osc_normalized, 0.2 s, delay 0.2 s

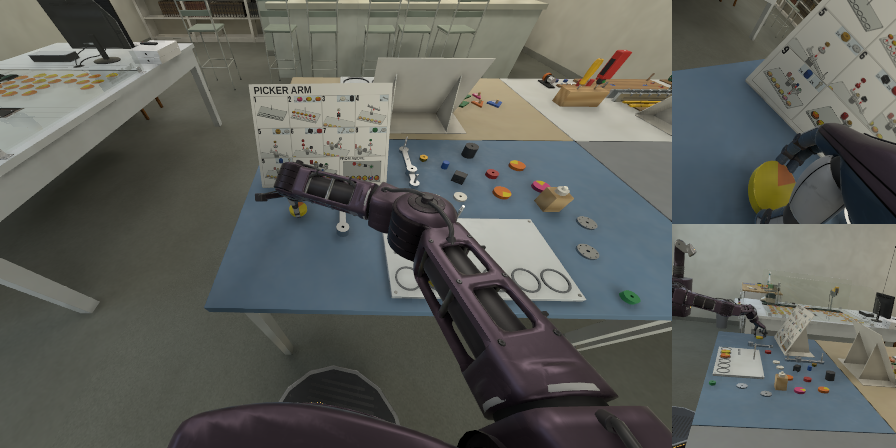R 550 210 36, 0 0 -100, 96 29 0, 44, tips 13 10 104, 20 67 105, 5 67 105, -8 33 50, -18 33 45. Base. Camera 126 14 513, 62 12 -78, 19 -98 0

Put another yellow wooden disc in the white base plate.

[-0.018, -0.006, 0.145, 0.001, -0.005, 0.156, 0.26, 0.000, 0.000, 0.000, 0.000, 0.000, 0.000, 0.000, 0.000, 0.000, 0.000, 0.000, 0.000, -0.002, 0.006, -0.004, 0.000, 0.000, 0.000]
